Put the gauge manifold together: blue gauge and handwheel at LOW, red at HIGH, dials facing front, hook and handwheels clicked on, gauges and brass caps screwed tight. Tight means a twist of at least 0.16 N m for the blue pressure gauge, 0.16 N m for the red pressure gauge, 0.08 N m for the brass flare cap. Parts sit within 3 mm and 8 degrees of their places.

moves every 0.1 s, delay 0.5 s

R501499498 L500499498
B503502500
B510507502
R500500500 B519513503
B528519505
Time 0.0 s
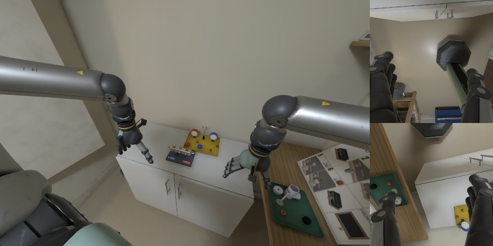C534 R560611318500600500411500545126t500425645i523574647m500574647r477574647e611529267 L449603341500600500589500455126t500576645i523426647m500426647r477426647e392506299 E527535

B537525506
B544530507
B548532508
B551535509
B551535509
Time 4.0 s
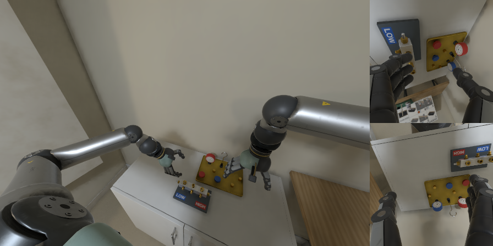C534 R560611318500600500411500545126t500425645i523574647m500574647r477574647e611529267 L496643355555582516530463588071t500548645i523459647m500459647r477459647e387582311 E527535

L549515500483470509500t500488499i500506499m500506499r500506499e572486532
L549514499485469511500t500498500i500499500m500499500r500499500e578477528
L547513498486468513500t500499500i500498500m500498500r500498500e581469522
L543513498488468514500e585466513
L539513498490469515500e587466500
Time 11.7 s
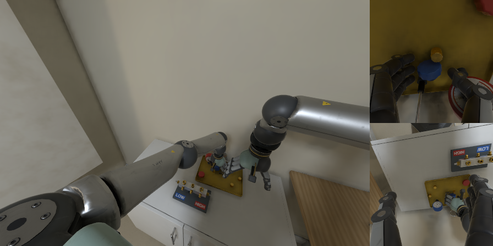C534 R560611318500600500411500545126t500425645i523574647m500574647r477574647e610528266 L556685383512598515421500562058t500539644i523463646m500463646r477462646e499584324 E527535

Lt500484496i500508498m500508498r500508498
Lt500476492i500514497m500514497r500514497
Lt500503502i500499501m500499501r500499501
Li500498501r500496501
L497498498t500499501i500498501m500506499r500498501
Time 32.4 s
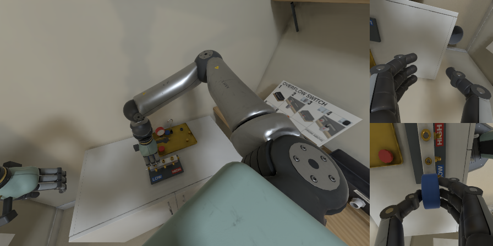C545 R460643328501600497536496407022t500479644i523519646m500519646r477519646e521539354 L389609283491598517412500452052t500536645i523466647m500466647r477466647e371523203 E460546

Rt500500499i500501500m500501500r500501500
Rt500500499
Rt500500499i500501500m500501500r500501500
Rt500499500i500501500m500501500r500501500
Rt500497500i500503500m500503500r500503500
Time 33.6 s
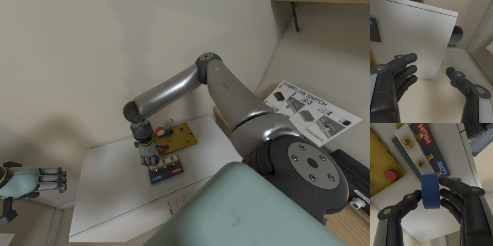C545 R460643328500600500494500400031t500475644i523523647m500523647r477523647e522541355 L389609283491598517412500452052t500536645i523466647m500466647r477466647e371523203 E460546

Ri500509500m500509500r500509500
Ri500506500r500506500
hold
hold
hold
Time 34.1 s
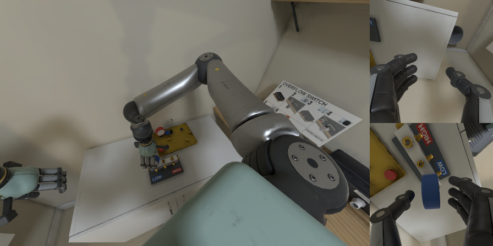C545 R460643328500600500494500400065t500458645i523541647m500541647r477540647e522541355 L389609283491598517412500452052t500536645i523466647m500466647r477466647e371523203 E460546

hold
R516504485500493500500
R530507471500485500500
R529505468500482500500
R520501470500482500500e495498498
R508500472500482500500
R495499474500482500500
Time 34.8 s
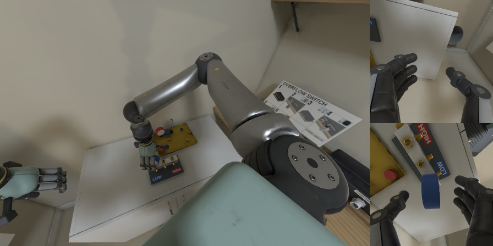C545 R460643328500600500494500400083t500449645i523550647m500549647r477550647e522541355 L389609283491598517412500452052t500536645i523466647m500466647r477466647e371523203 E460546

R482499481500488500500
R474499491500495500500
R473500503t500501500
R476500513
R484499523
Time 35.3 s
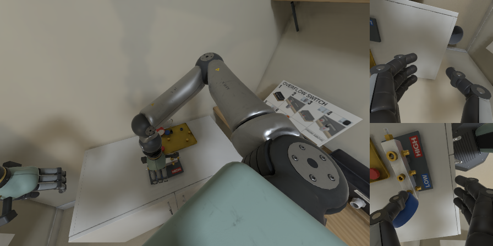C545 R471645313500600500525500403084t500447645i523550647m500549647r477550647e521541355 L389608283491598517412500452052t500536645i523466647m500466647r477466647e371523203 E460546

R494499529
R507500530t500498500e516496505
R518500526500500500500
R527499517t500497499
R532499506
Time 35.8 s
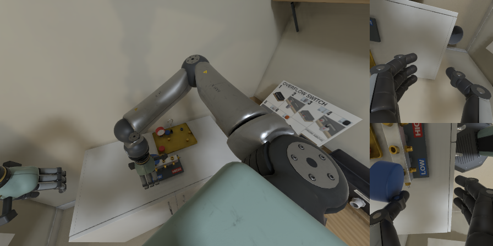C545 R459645311500600500536500407082t500450645i523550647m500549647r477550647e511542351 L389608283491598517412500452052t500536645i523466647m500466647r477466647e371523204 E460546

R530499493
R525499482
R516499474t500502500
R505500470
R492500471t500503501
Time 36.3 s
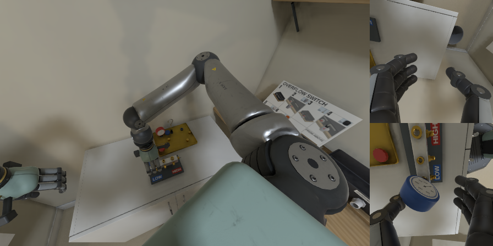C545 R463645324500600500537500407083t500448645i523550647m500549647r477550647e522540354 L389609283491598517412500452052t500536645i523466647m500466647r477466647e371523203 E460546

R481499476t500503501e468499491
R474499485t500503501
R470499496
R473499509
R480499519
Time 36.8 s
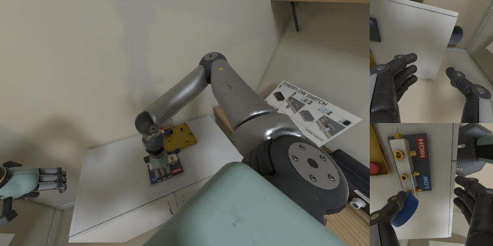C545 R473645315500600500536500407086t500446644i523550647m500549647r477550647e524541355 L389608283491598517412500452052t500536645i523466647m500466647r477466647e371523203 E460546

R490499527
R500499531t500498500
R513499528
R523500521t500497500
R529500510e526497507
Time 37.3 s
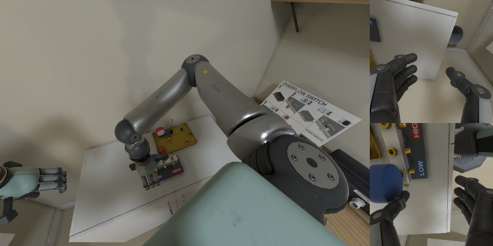C545 R460645310500600500536500407081t500451645i523550647m500549647r477550647e511541351 L389609283491598517412500452052t500536645i523466647m500466647r477466647e371523204 E460546

R531500499t500498499
R528500487
R522499477
R510499471t500502500
R498500469t500503500
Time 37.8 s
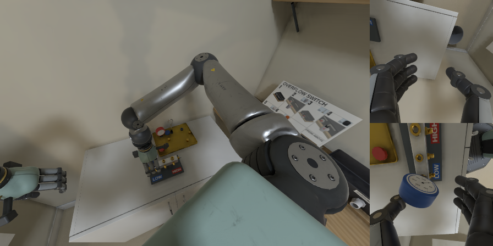C545 R462645324500600500537500407083t500449645i523550647m500549647r477550647e520541354 L389609283491598517412500452052t500536645i523466647m500466647r477466647e371523203 E460546

R486500473500498500500
R479499481500495500500t500503500e469498490
R476499494500490500500
R477499507500485500500t500502501
R483499519499482500500
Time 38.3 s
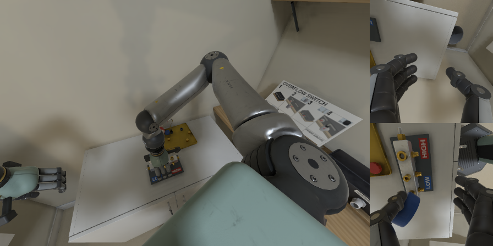C545 R473645318500600500536500407086t500446644i523550647m500549647r477550647e525541355 L389608283491598517412500452052t500536645i523466647m500466647r477466647e371523203 E460546

R491499529500481500500
R503500535500482500500t500498500
R513500536500482500500
R525500531500481501500t500497500
R527499522500481501500t500499500i500499500m500499500r500499500
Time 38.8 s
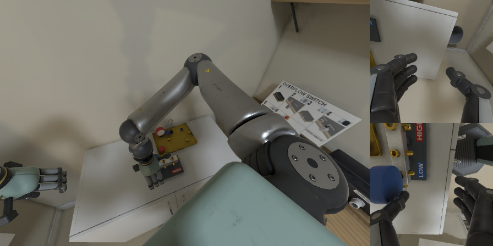C545 R463646310500600500549500413082t500450645i523550647m500549647r477550647e513541352 L389609283491598517412500452052t500536645i523466647m500466647r477466647e371523204 E460546

R501496509500482500500i500495500m500495500r500495500e501492499
R474493498500484500500i500492500m500492500r500492500
R474494495501490500500i500489500m500489500r500489500
R490497497i500489500m500489500r500489500
R500499499500500500500t500508500i500498500m500498500r500498500
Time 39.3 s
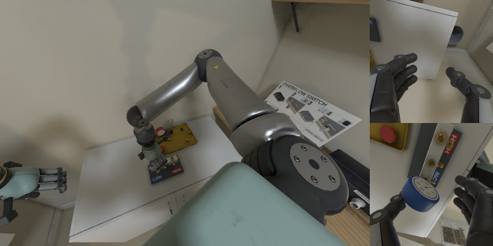C545 R465646327500600500577500436083t500449645i523550647m500549647r477550647e524538355 L389609283491598517412500452052t500536645i523466647m500466647r477466647e371523203 E460546

Rt500502500i500499500m500499500r500499500
Rt500504500i500498500m500498500r500498500
Rt500505500i500496500r500496500
Rt500509500m500497500
Rt500511500i500495500m500495500r500495500
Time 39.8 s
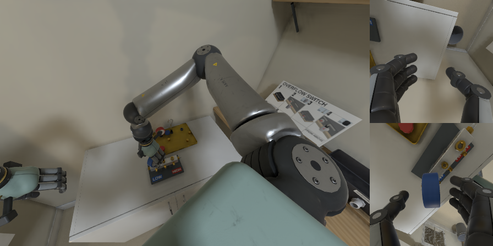C545 R460644329500600500589500455073t500449645i523539647m500539647r477540647e521535353 L389609283491598517412500452052t500536645i523466647m500466647r477466647e372523204 E460546

R501499500500501500500t500512500i500493500m500492500r500493500
Rt500512500i500490500m500490500r500490500
R502499499500499500500t500512500i500489500m500489500r500489500
R502499499500498500500t500512500i500488500m500488500r500488500
R501499499t500513500i500489500m500489500r500489500
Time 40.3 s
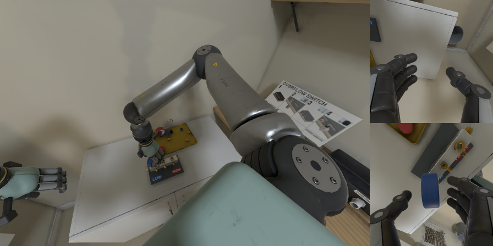C545 R460644328500600500589500455063t500455645i523536647m500536647r477536647e520536353 L389609283491598517412500452052t500536645i523466647m500466647r477466647e371523203 E460546

R501499499500501500500t500508500i500494500m500494500r500494500
Rt500506500i500499500m500496500r500496500
Rt500507497i500496498m500496498r500496498
Rt500514495i500492497m500492497r500492497
Rt500518492i500489496m500490496r500490496
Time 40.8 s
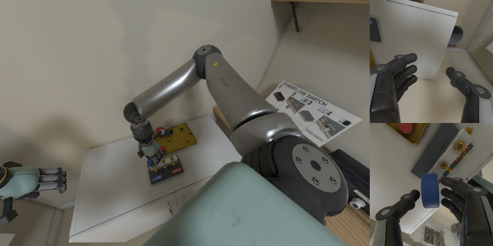C545 R460644328500600500590500456035t500471645i523523647m500524647r477524647e520536353 L389609283491598517412500452052t500536645i523466647m500466647r477466647e371523203 E460546

R501499500500506500500i500490497
R501499500500520500500t500519493i500489497m500489497r500489497
R501499499500532500500t500519492m500489496r500489496
R501499500501537500500t500520492r500488496
R501499500501536500500e500505501
R501498500500536501500
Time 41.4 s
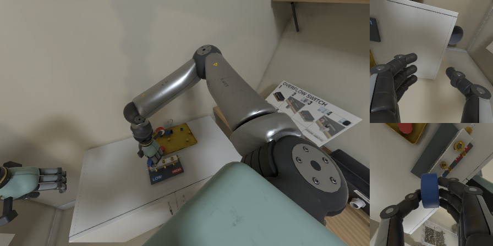C545 R460644328500600500589500454023t500478645i523518647m500518647r477518647e520536353 L389609283491598517412500452052t500536645i523466647m500466647r477466647e371523203 E460546

R501499500500532501500t500519492
R501499500500517500500
R501498500500505500500
Ri500493497r500486495
hold
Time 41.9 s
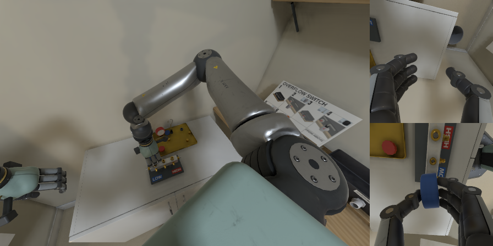C545 R460644328500600500547500412022t500478645i523517647m500518647r477519647e521539354 L389609283491598517412500452052t500536645i523466647m500466647r477466647e371523203 E460546

Rt500512496i500496498m500493498r500491497
R501499500501502500500t500502500i500499500m500499500r500498500
Rt500499500i500500501m500501500r500501500
R501498500i500501500
R500496500500500500500t500499500
R501491499i500501499m500501499r500500499
R502483499498500501500t500498499i500502499r500501499
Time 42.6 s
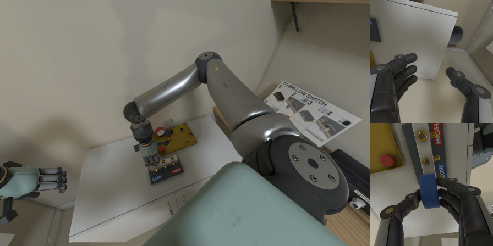C545 R460644328500600500527500404023t500478645i523516646m500518647r477520647e522540354 L389609283491598517412500452052t500536645i523466647m500466647r477466647e371523203 E460546

R505470502493500503500t500495500i500507500m500506500r500505500
R506468512491500505500t500491499i500511500m500509500r500508499
R506485534494498504500t500489500i500513500m500511500r500510500e528492503
R504502552498496501500t500492500r500507500e512498501
R500511558501496499500t500496500m500505500
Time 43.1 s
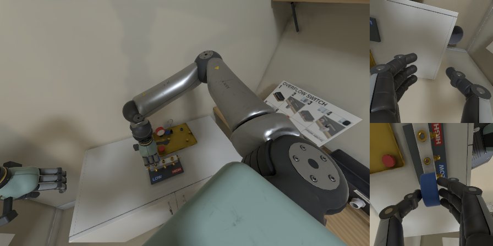C545 R460642328500600500526500403027t500476645i523518647m500521647r477523647e522539354 L389609283491598517412500452052t500536645i523466647m500466647r477466647e371523203 E460546

R497515558503496499500t500499500i500502500r500501500
R495516557504497499500
R495516554504497499500
R495517555504497499500
R494519555504497499500
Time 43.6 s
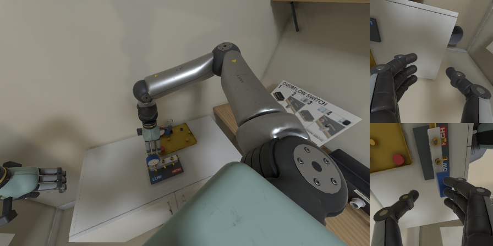C545 R462632342495599490529492405047t500466645i523531646m500531647r477532647e534535356 L389608283491598517412500452052t500536645i523466647m500466647r477466647e371523203 E460546

R493521553504497499500
R493523549504497499500
R494525536503497499500
R496524523
R499514510502499500500
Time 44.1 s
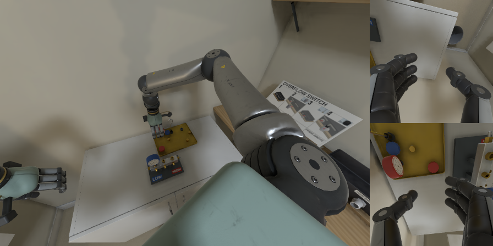C545 R460641373498600495535496406050t500465645i523533646m500533647r477533647e527540355 L389608282491598517412500452052t500536645i523466647m500466647r477466647e371523203 E460546

hold
hold
hold
hold
R500518500500496500500e488522493
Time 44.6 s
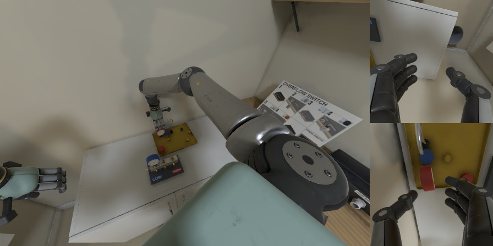C545 R456654396500600499540499408050t500465645i523533646m500533647r477533647e509552350 L389609282491598517412500452052t500536645i523466647m500466647r477466647e371523203 E460546

R501535500500492500500e482537490
R502533499500494500500
R501518499
R502507498501499500500
hold
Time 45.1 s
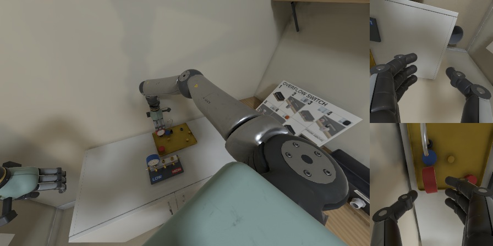C545 R456655397500600500540500408050t500465645i523533646m500533647r477533647e508553350 L389608282491598517412500452052t500536645i523466647m500466647r477466647e371523203 E460546

hold
hold
hold
hold
hold
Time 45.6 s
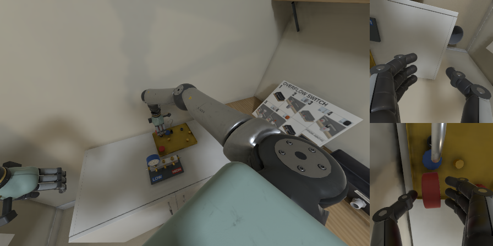C545 R456668398500600500547500412050t500465645i523533646m500533647r477533647e504564347 L389609282491598517412500452052t500536645i523466647m500466647r477466647e371523203 E460546

hold
hold
R503499497t500504500i500497500m500497500r500496500
R504500497t500507500i500493500m500493500r500493500
R503500498500501500500t500510500i500490500m500490500r500490500
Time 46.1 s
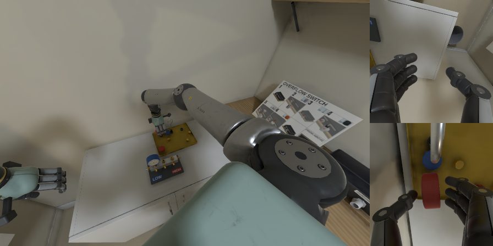C545 R456668398500600500548500412050t500465645i523533646m500533647r477533647e504564347 L389608282491598517412500452052t500536645i523466647m500466647r477466647e371523203 E460546

Rt500512500i500489500m500488500r500488500
R502499498t500512500i500489500m500488500r500488500
Rt500503499i500499500m500499500r500498499
R502496498500499500500t500510497i500496499m500496499r500496498
R502492498t500519492i500493497m500492497r500492496
R502486499t500524490i500488496m500488496r500488496
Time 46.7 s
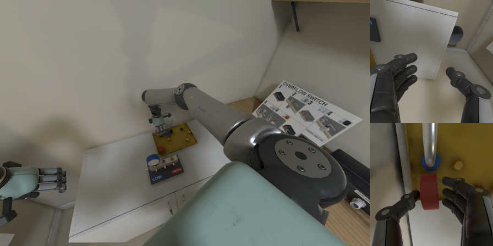C545 R457668398500600500547500412039t500470645i523527646m500527647r477527647e505564347 L389608282491598517412500452052t500536645i523466647m500466647r477466647e371523203 E460546

R501482499t500521490i500488496m500488495r500488496
R501477498t500522490i500486496m500486495r500486496
R501476497
R501483499
Ri500486495
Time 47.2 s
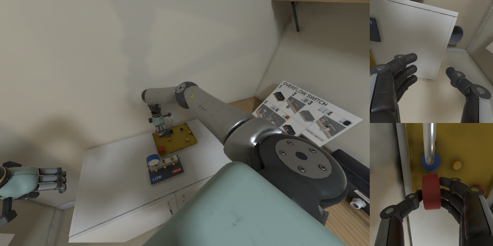C545 R457667397500600500548500412023t500479644i523521646m500520647r477520646e505563348 L389608282491598517412500452052t500536645i523466647m500466647r477466647e371523203 E460546

hold
hold
R508491483
R515482467501500500500
R520478457
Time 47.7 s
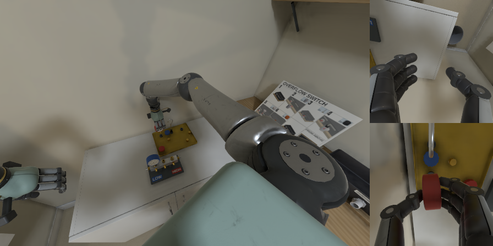C545 R457657398500600500548500412022t500480644i523520646m500520646r477520646e508556350 L389608282491598517412500452052t500536645i523466647m500466647r477466647e371523203 E460546

R523481449501500501500
R523483447
R523484446
R522484446
R522483447e520489500
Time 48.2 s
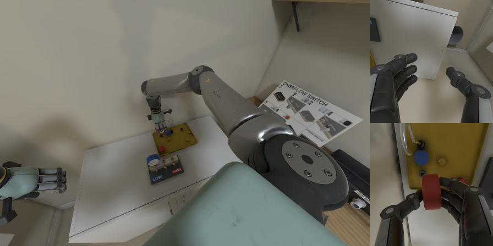C545 R460654390500600501548501412022t500480644i523520646m500520646r477519646e518551353 L389609282491598517412500452052t500536645i523466647m500466647r477466647e372523203 E460546

R524481448498503499500e517483499
R524480451498506499500e514479498
R522485457498507499500e510485498
R518491466498507499500e507495499
R511496481498505500500e504499499
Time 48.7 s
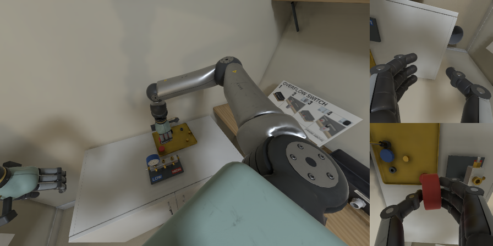C545 R472644360499600503548503412022t500480644i523520646m500520646r477520646e540545357 L389608282491598517412500452052t500536645i523466647m500466647r477466647e371523203 E460546

R503498494
hold
hold
hold
R501499499
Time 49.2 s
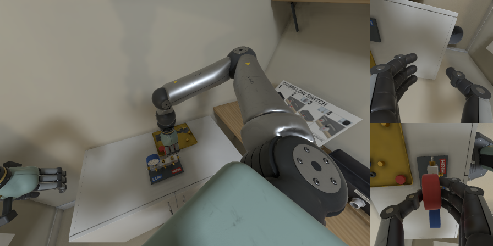C545 R483637339500600501539501408022t500480644i523520646m500520646r477520646e548538357 L389608283491598517412500452052t500536645i523466647m500466647r477466647e371523203 E460546

hold
R500499500
hold
hold
hold
